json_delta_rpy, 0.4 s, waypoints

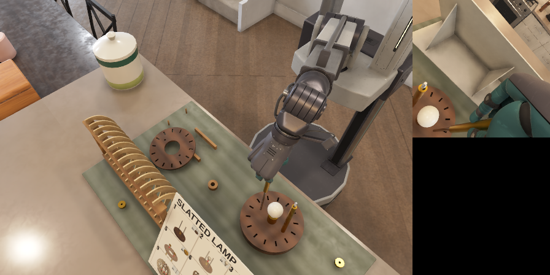R 683 236 1190, -19 -9 -98, 98 7 -20, 0, tips 16 37 123, 24 56 121, 5 46 120, -8 28 64, -17 31 56. Base. Camera 1025 435 1889, -35 -46 -81, -76 65 -5

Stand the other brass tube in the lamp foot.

{"arm": {"position": {"x": -0.1, "y": 0.4, "z": -11.2}, "thumb": {"thumb_x": 0.9, "thumb_y": 12.0, "thumb_z": -4.8}, "index": {"index_x": -2.3, "index_y": -9.5, "index_z": -3.3}, "middle": {"middle_x": 0.5, "middle_y": -1.6, "middle_z": -1.7}, "ring": {"ring_x": -0.2, "ring_y": 0.1, "ring_z": -1.5}, "little": {"little_x": 0.5, "little_y": 0.0, "little_z": 0.7}}}
